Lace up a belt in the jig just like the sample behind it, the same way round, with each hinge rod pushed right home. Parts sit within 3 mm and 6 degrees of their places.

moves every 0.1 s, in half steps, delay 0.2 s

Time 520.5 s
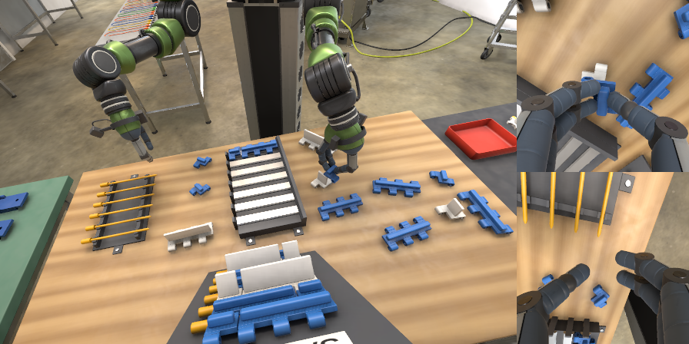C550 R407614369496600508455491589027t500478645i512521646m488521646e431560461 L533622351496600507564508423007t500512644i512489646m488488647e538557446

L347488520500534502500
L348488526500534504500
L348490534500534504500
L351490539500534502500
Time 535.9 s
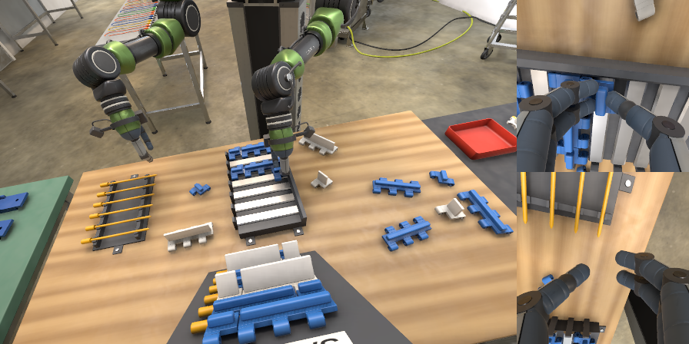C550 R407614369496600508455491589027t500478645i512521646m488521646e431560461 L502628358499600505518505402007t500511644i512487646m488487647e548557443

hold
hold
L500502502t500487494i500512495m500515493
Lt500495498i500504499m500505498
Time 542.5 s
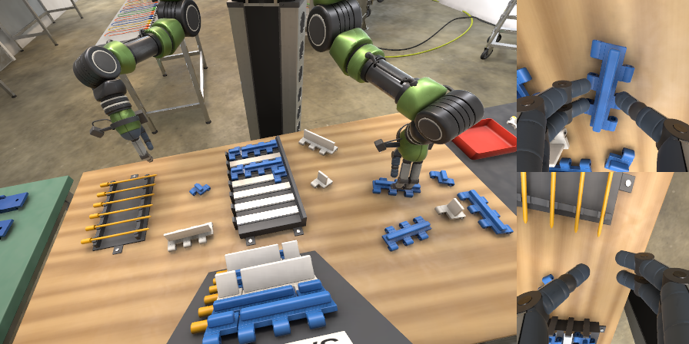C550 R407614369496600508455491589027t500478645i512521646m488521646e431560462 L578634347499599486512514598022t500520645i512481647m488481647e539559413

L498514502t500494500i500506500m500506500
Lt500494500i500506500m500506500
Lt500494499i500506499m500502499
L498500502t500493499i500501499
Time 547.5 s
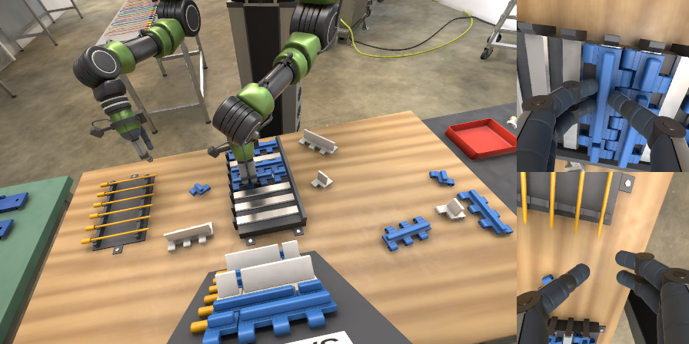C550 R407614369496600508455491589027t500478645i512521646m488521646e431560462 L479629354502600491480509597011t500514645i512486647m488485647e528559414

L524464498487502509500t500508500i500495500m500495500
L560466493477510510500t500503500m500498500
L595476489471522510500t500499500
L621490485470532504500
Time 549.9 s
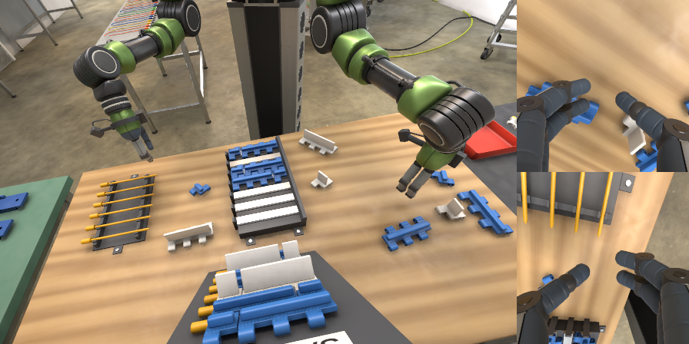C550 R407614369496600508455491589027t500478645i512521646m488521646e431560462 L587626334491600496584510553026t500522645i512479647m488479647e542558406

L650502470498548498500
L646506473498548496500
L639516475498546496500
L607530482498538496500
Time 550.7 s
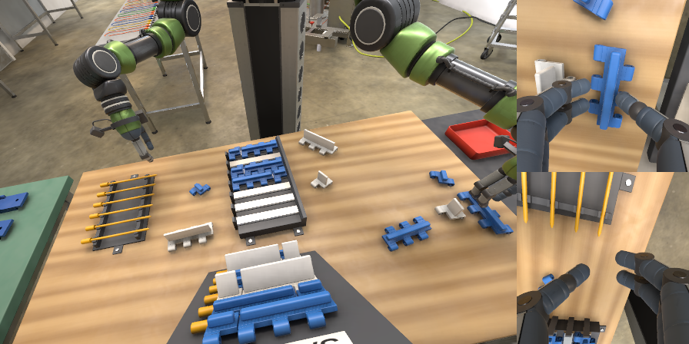C550 R407614369496600508455491589027t500478645i512521646m488521646e431560462 L624631327491600499599509512026t500522645i512479647m488479647e559551391

hold
hold
hold
L500510502t500495500i500505500m500505500
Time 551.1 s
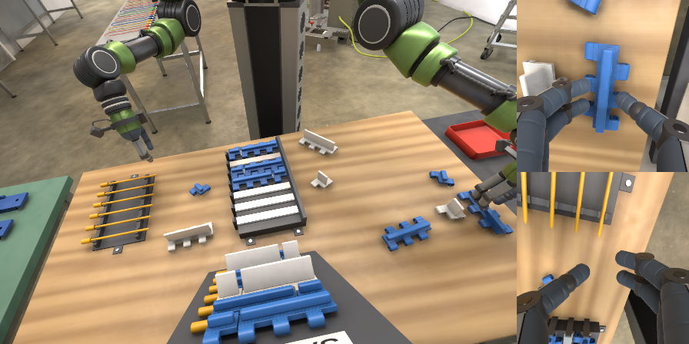C550 R407614369496600508455491589027t500478645i512521646m488521646e431560462 L625633327491600499599509510026t500522645i512479647m488479647e561550390

L498520502
L498526502t500495500i500505500m500505500
L498522502t500495500i500505500m500505500
Lt500495500i500505500m500505500
L498506502t500495500i500505500m500505500
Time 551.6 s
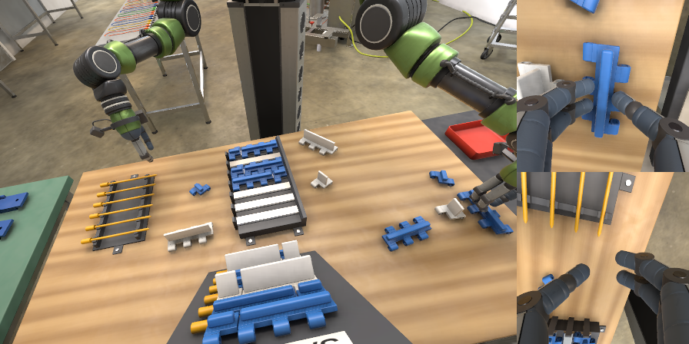C550 R407614369496600508455491589027t500478645i512521646m488521646e431560462 L625636327491600499599509510016t500517645i512484647m488484647e562549389

Lt500495500i500505500m500505500
L498498504t500497499i500503499m500503499
L498478504500502500500t500489495i500509496m500509496
L494454502500506500500t500482490i500515493m500514493
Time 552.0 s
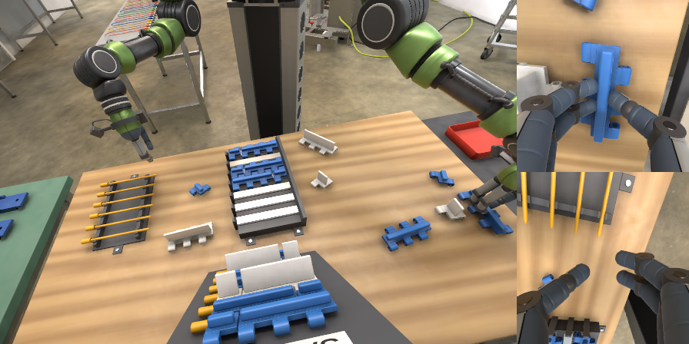C550 R407614369496600508455491589027t500478645i512521646m488521646e431560462 L625637327492600499599509510009t500513646i512487647m488487647e562549388

L472424502500516500500t500480489i500516492m500516492
L442412506500528500500i500517493m500516493
L404428509500538500500
L377452511500542500500m500516493
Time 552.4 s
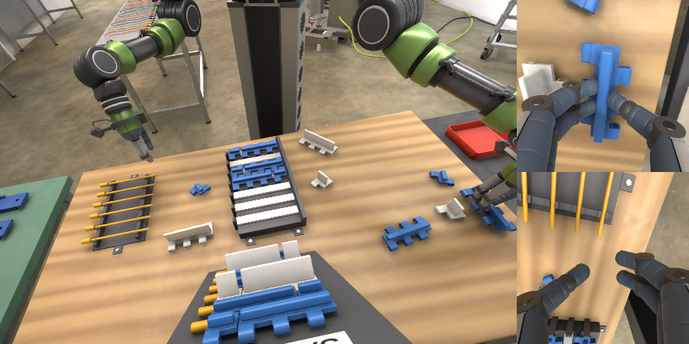C550 R408614369496600508455491589027t500478645i512521646m488521646e431560462 L623630327492600499599509506006t500512644i512488646m488488646e557552393

L360478511500544500500
L354490509500544502500
L354496511500544502500
L354498511500544502500
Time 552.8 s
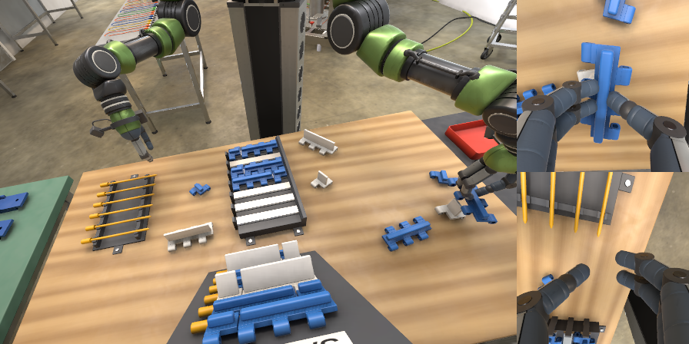C550 R407614369496600508455491589027t500478645i512521646m488521646e431560462 L608623328492600501599508486006t500512644i512488646m488488646e548557402

L352500511500544502500
L352500511500544502500
L352498511500544500500
L352498511500544500500
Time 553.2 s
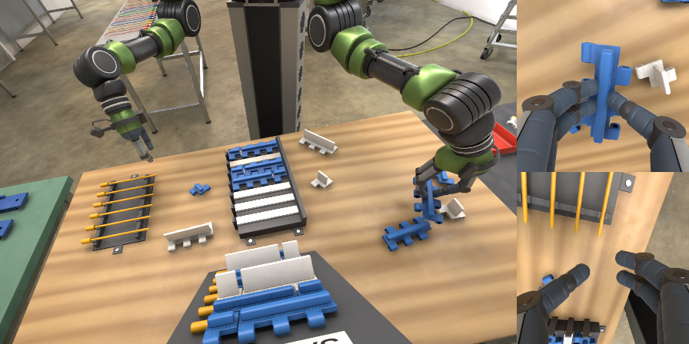C550 R407614369496600508455491589027t500478645i512521646m488521646e431560462 L581622329493600504591508460006t500512644i512488646m488488646e537560416

L354498511500544502500
L354500511500544502500
L354500511500542502500
L354500509500542502500
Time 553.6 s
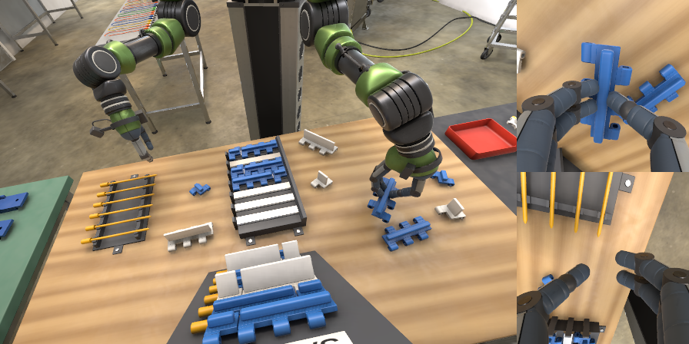C550 R407614369496600508455491589027t500478645i512521646m488521646e431560462 L561622331494600505581508441006t500512644i512488646m488488646e534560423

L352500511500542502500
L352498509500544502500
L352498511500544502500
L352498509500544504500
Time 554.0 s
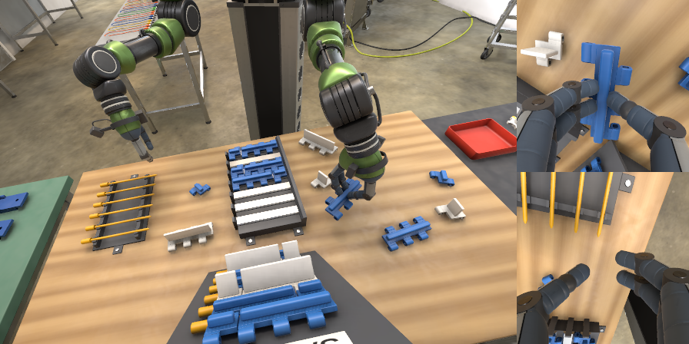C550 R407614369496600508455491589027t500478645i512521646m488521646e431560462 L538622332496600507565508424006t500512644i512488646m488488646e535560428

L352500509500544504500
L354500509500544504500
L356502509500542502500
L362504509500540502500
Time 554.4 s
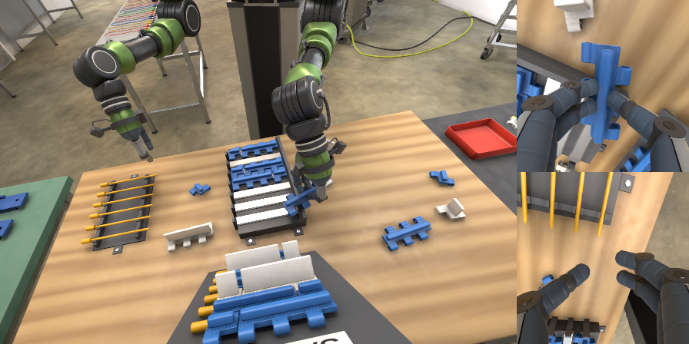C550 R407614369496600508455491589027t500478645i512521646m488521646e431560462 L514622334497600508544508411006t500512644i512488646m488488646e536560427

L388514509500534502500
L418522506500526502500
L454520504
L478512502
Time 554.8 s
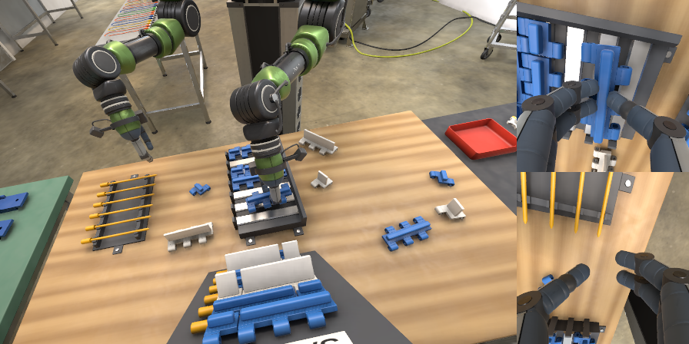C550 R407614369496600508455491589027t500478645i512521646m488521646e431560462 L491624335499600509521509403006t500512644i512488646m488488646e533560420

hold
hold
hold
L500502500500502502500
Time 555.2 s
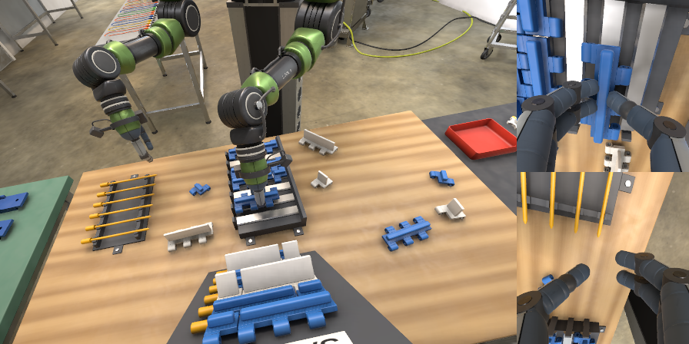C550 R407614369496600508455491589027t500478645i512521646m488521646e431560462 L487626335499600509517509402006t500512644i512488646m488488646e532560419

L502506500502502502500
L502512500
L502516500
L500516502
L500512502
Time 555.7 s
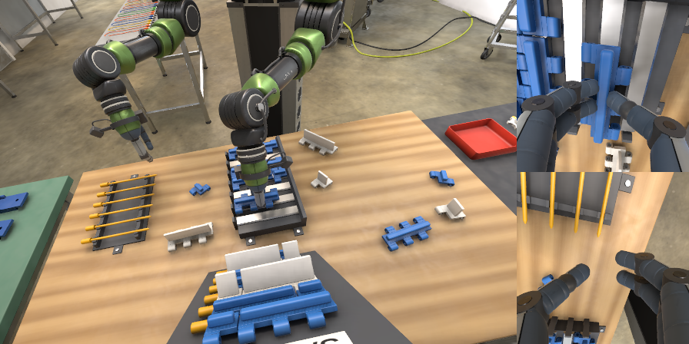C550 R407614369496600508455491589027t500478645i512521646m488521646e431560462 L487627335498600510516510402006t500512644i512488646m488488646e532560419

hold
Lt500482491i500517492
hold
hold
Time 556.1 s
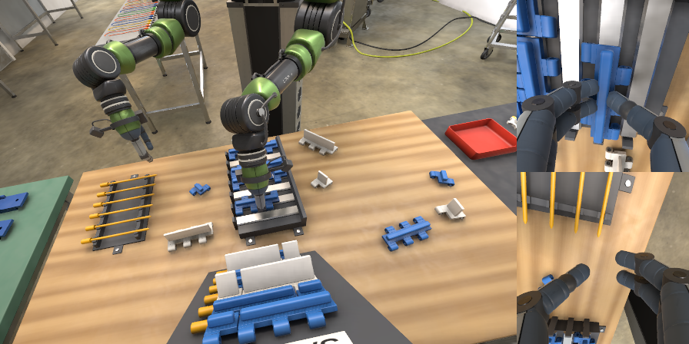C550 R407614369496600508455491589027t500478645i512521646m488521646e431560462 L487629335498599510516510402006t500512644i512488646m488488646e532560419

L500500502t500490496i500509497m500508497
L500502502t500499500i500500501m500501500
L500500502t500502500i500498500m500498500
L500498500t500503500i500497500m500497500
L500494500t500503499i500496499m500497499
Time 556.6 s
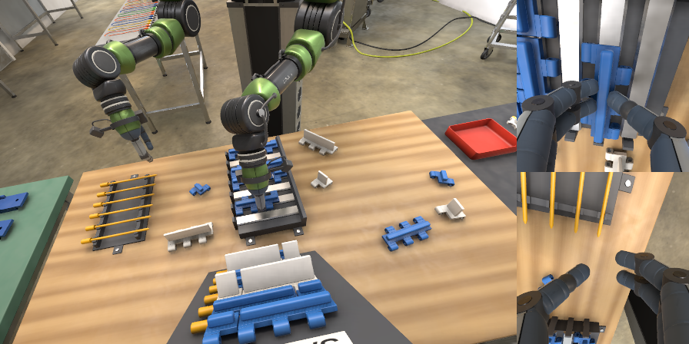C550 R407614369496600508455491589027t500478645i512521646m488521646e431560462 L487630335498599510516510402008t500513645i512487647m488487647e532560419

L504488502t500507500i500493500m500493500
L516476503500496500500i500494500
L535468507500490500500t500505501
L571472513500480500500
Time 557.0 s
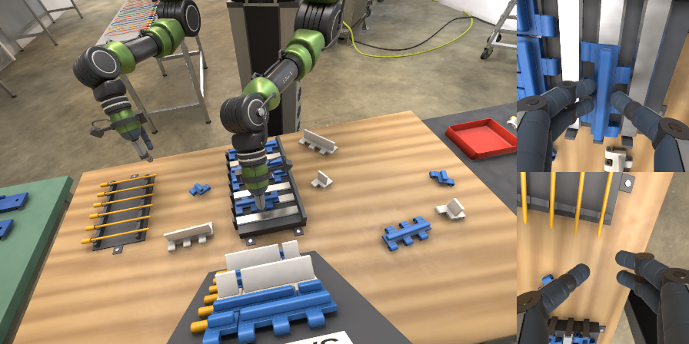C550 R407614369496600508455491589027t500478645i512521646m488521646e431560462 L487629335498599510516510402019t500518645i512482647m488482646e532560419

L608484518500472500500
L634496522500466500500t500501500
L646502523498464500500
L650504523498462498500
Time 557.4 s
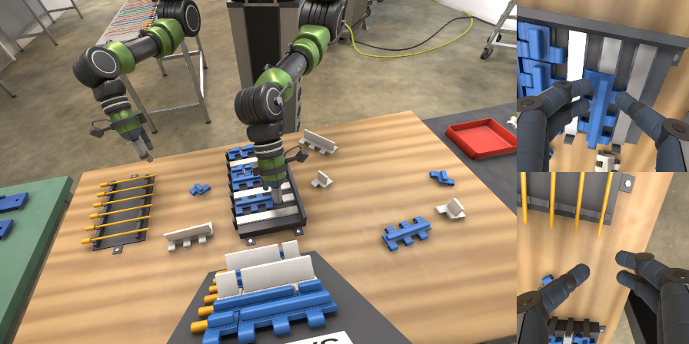C550 R407614369496600508455491589027t500478645i512521646m488521646e431560462 L501625337496599510529510405025t500521645i512479647m488479647e536560426

L652506524500462498500
L652506524500462498500
L650506525500462498500
L650506523500462498500
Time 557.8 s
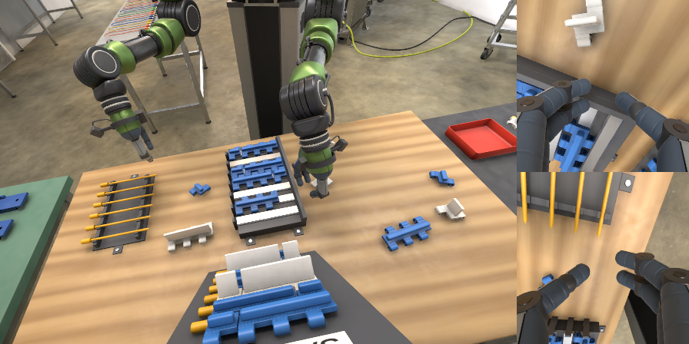C550 R407614369496600508455491589027t500478645i512521646m488521646e431560462 L522626340494599509546510412026t500522645i512479647m488479647e537559433

L650506525500462496500
L652506522500462496500
L652506522500460496500
L652508522500460498500
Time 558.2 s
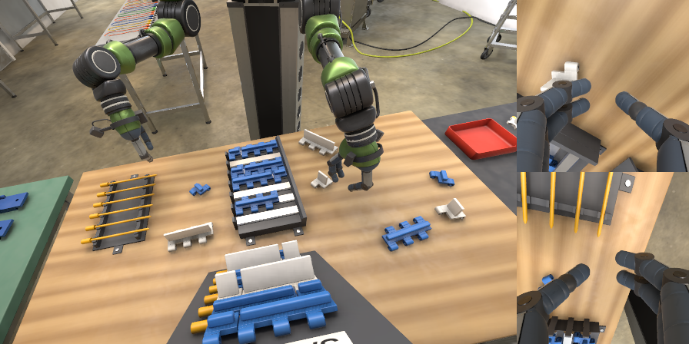C550 R407614369496600508455491589027t500478645i512521646m488521646e431560462 L549627344493599507565510425026t500522645i512479647m488479647e533559438

L652508522500462498500
L652506524500462498500
L652506524500462496500
L654506524500462496500
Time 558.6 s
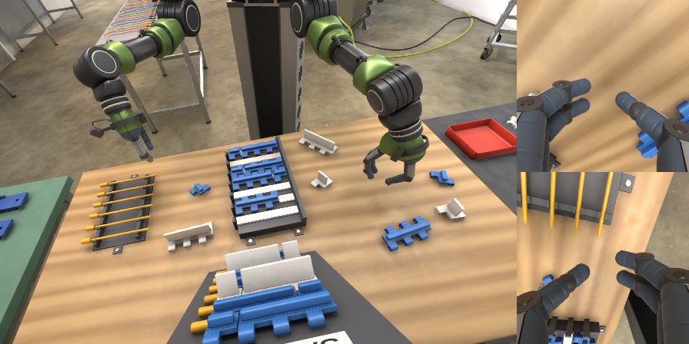C550 R407614369496600508455491589027t500478645i512521646m488521646e431560461 L572628347491599505580510441026t500522645i512479647m488479647e530559433

L654506524500462496500
L650506523502462498500
L644508521502464498500
L620516517502470498500
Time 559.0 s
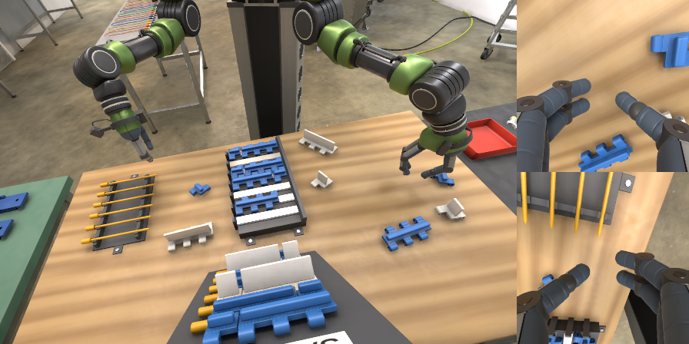C550 R407614369496600508455491589027t500478645i512521646m488521646e431560462 L597629351491600503591510459026t500522645i512479647m488479647e533560424

L591522513500476498500
L553520510
hold
L508502503
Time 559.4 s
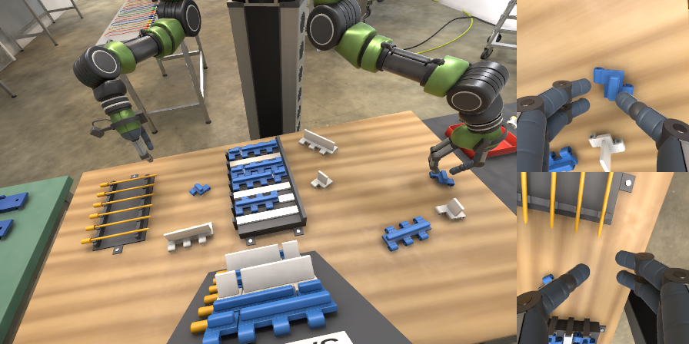C550 R407614369496600508455491589027t500478645i512521646m488521646e431560462 L613633353490600502596510473026t500522645i512479647m488479647e541560416

hold
hold
hold
L498510502500498498500t500496500i500505500m500505500
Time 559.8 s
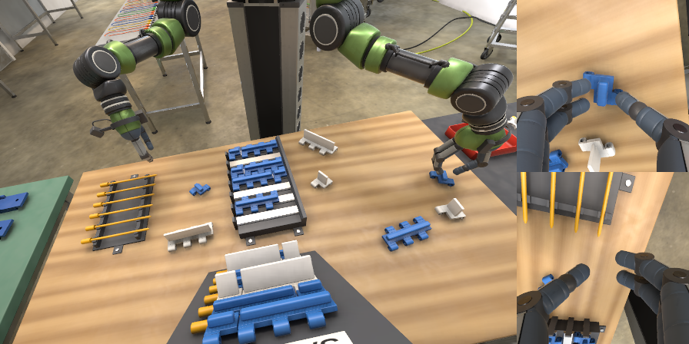C550 R407614369496600508455491589027t500478645i512521646m488521646e431560462 L614633353491600502596509473026t500522645i512479647m488479647e542559416

L496522504
L496526504t500496500i500505500m500505500
L496524504t500495500i500506500m500505500
Li500506500m500505500
Lt500496500i500506500m500505500
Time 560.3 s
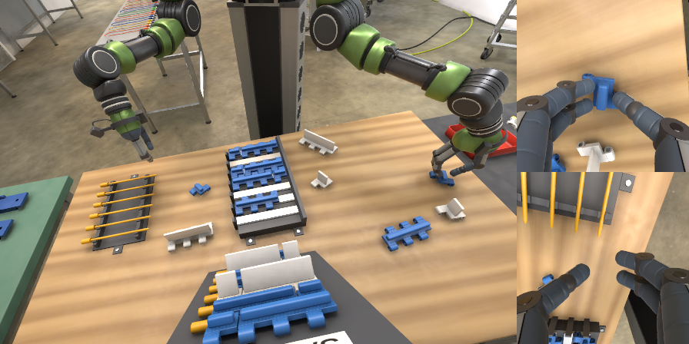C550 R407614369496600508455491589027t500478645i512521646m488521646e431560462 L614636353492600502596508474017t500518645i512484647m488484647e542559416

L500502502t500495500i500506500m500505500
L498500500t500501500i500500499m500506500
L488486499500506500500t500493497i500506497m500506497
L470470496500512500500t500485493i500512495m500511495
